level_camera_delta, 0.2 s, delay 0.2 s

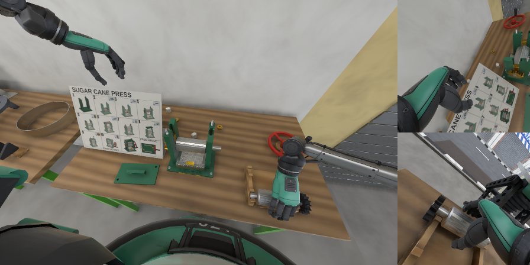R 285 528 117, 1 100 0, -15 0 -99, 80, tips 15 -1 125, 21 94 125, 4 95 125, -13 95 122, -28 94 107. L -292 222 424, 1 100 0, -72 0 -70, 42, tips 15 -19 125, 21 -76 125, 4 -75 125, -12 -76 122, -27 -78 109. Base. Head 10 48. Camera 573, -1 77 64, 100 1 0

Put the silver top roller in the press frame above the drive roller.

R500500500500500500491t500504500i500495500m500495500r500496500l500495502 L500500500500500500501t501501500i499500500m500500500r500500500l500500500 B500500500
